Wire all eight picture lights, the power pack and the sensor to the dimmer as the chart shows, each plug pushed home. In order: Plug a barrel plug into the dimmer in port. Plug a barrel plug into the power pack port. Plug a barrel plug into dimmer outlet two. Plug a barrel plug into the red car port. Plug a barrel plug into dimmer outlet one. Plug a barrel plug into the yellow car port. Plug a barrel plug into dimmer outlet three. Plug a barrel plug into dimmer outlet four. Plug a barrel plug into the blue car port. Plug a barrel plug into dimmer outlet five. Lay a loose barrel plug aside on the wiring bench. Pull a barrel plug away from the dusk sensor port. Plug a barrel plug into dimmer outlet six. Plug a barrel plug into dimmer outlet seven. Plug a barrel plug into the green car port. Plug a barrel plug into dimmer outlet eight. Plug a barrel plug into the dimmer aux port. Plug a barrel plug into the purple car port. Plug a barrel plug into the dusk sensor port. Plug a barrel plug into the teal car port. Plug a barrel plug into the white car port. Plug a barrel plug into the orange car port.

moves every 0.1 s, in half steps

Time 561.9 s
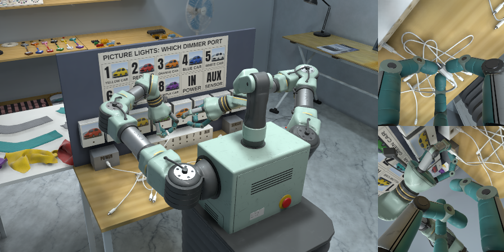C528 R497664583414546523496539408035t500528603i521512647m479512647e613628598 L476689596528596508592471526013t500516632i511492632m489493632e439635525

R442498485498500501500 L472460477507478471500
R448496484 L474460478509478471500
R458498486500500502500e448500511 L477460476511480472500
R474498490 L481462475513482472500
R489498493500500502500 L483462476513482470500
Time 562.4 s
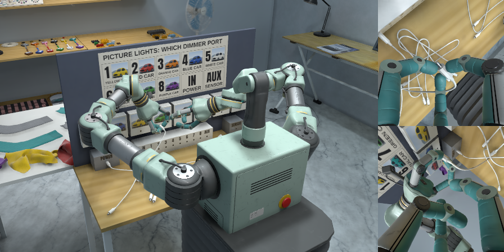C528 R487663581414545523495538408035t500528603i521512647m479512647e600627600 L471680592546586522578449536013t500516632i511492632m489492632e427639513

L487466476513484470500
R500498498 L487470476515484471500e460550452
L488474479515488473500
L490480481511490478500
L495488487508494485500
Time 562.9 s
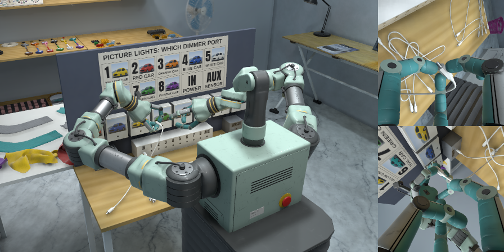C528 R487664581414545523495537407035t500528603i521512647m479512647e599627600 L468674588559572535562431537013t500516632i511492632m489492632e418648501

hold
Lt500498499m501502498
hold
hold
hold
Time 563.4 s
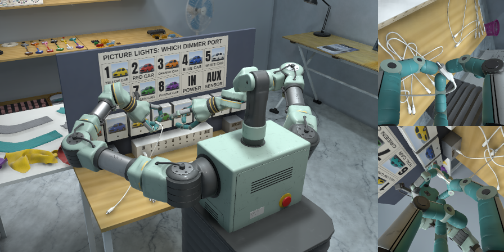C528 R487664581414545523495537407035t500528603i521512647m479512647e599627600 L468674588560571536561429537013t500516633i511493631m489493631e417649500

hold
hold
R501498496 L502498499
hold
hold
L502498499
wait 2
R492500500502500500500
R483506502504498501500 Li498502498m500502500
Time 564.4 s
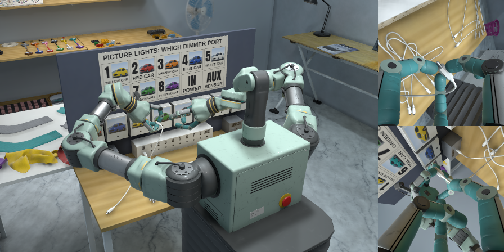C528 R487664581414545523495538407035t500528603i521512647m479512647e599627601 L469674588560571536561430537013t500516633i511493631m489493631e417650500

R472512506503498503500
R465516510503496503500
R460516511
R460514513
R462516512
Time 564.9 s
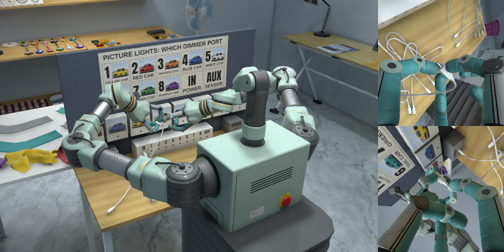C528 R479667583413543522497539408035t500528603i521512647m479512647e592632602 L469674588560571536561430537013t500516633i511493631m489493631e417650500

R464516514e469518501
R468514513
R475508511502500500500
R484500507
hold
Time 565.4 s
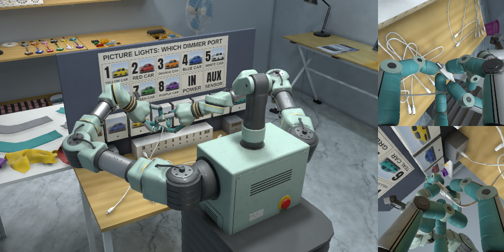C528 R472670586413543522497540408035t500528603i521512647m479512647e586634602 L468674588560571536561429537013t500516633i511493631m489493631e417650500

hold
R502498499
hold
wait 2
Ri495497501m505497501
hold
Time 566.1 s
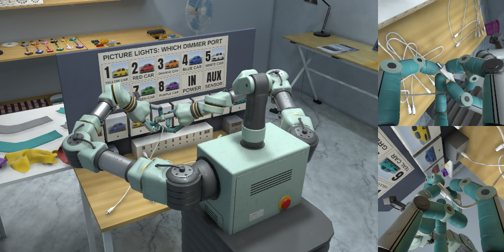C528 R472671586413543522497540408033t500528603i519511648m480511647e586635602 L468674588560571536561429537013t500516633i511493631m489493631e417650500

hold
Ri495497501m505497501
Ri495497501m505497501
Ri494497500
Ri493496498m507496499
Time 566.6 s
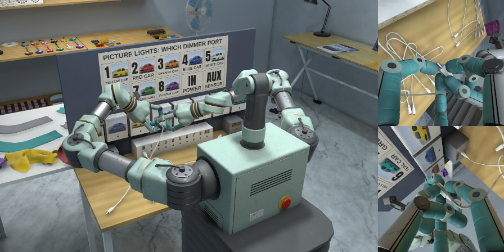C528 R472671586413543522497540408023t500528603i513508649m487507649e586635602 L468674588560571536561429537013t500516633i511493631m489493631e417650500

Ri491495497m506496498
Ri491495496m509495497
Rm509496496 Li499501499m501502499
Ri492497496m509497496
Rm508498497
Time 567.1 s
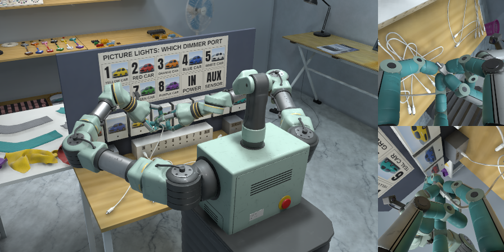C528 R472671586413543522497540408020t500528603i512505649m488505649e586635602 L468674588560571536561429537013t500516633i511492631m489493631e417650500

Rt500500499 Lm501501499
hold
Lt500498499i499501499
Lt500499500i500501500
Lt500501500i501500500m499500500
Lt500502500i502499500m498499500
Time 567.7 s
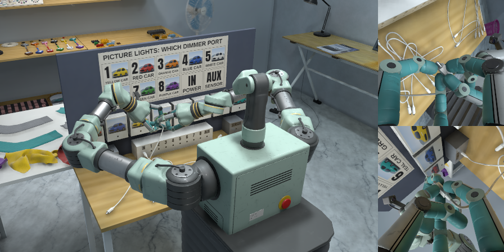C528 R472671586413543522497540408021t500528602i512505649m488505649e586635602 L468674588560571536561429537014t500517633i512492631m489493631e417650500

Lt500504500i503498500m496498501
Lt500504500i504497500m495498501
Lt500505500i505497501m494497501
Lt500503500i504498501
Lt500501500i503499501
